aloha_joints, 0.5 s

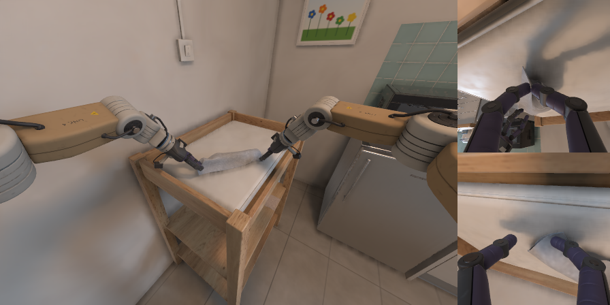R joints 105 34 -103 69 -51 -3 -3, 648 -281 927, 60 16 -79, -56 79 -26, 46, tips 0 -32 146, 0 31 146. L joints 107 4 -113 49 -41 35 -3, 589 14 946, 22 -56 -80, 93 36 0, 0, tips 0 4 144, 0 -10 148. Torso joints 416. Head -10 33. Camera 119 -17 1305, 82 -15 -55, -17 -98 0
[1.876, 0.064, -1.974, 0.852, -0.720, 0.608, -0.059, 0.00, 0.000, 0.004, 0.144, 0.000, -0.010, 0.148, 1.825, 0.592, -1.805, 1.211, -0.896, -0.046, -0.046, 0.37, 0.000, -0.032, 0.146, 0.000, 0.031, 0.146, 0.416, -0.175, 0.578]

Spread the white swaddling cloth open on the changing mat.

[1.876, 0.062, -1.975, 0.851, -0.721, 0.608, -0.059, 0.00, 0.000, -0.023, 0.126, 0.000, 0.034, 0.115, 1.823, 0.593, -1.807, 1.214, -0.895, -0.050, -0.047, 0.38, 0.000, -0.032, 0.146, 0.000, 0.033, 0.147, 0.416, -0.175, 0.578]
